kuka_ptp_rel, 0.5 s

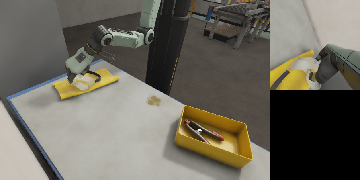R joints -3 8 102 -22 -69 -15, 642 -56 68, 7 -49 -87, 99 14 0, 25, tips 19 24 149, 20 83 150, 8 54 76, -13 52 67. Torso joints 730. Camera 921 573 525, -60 -49 -64, -67 74 5

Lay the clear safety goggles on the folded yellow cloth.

GRIP(40.0)
SET_thumb({thumb_x 0.4, thumb_y -11.6, thumb_z 0.2})
SET_index({index_x -0.1, index_y 14.7, index_z 0.2})
SET_middle({middle_x 0.0, middle_y -2.2, middle_z 8.9})
SET_ring({ring_x 0.0, ring_y -3.3, ring_z 7.7})
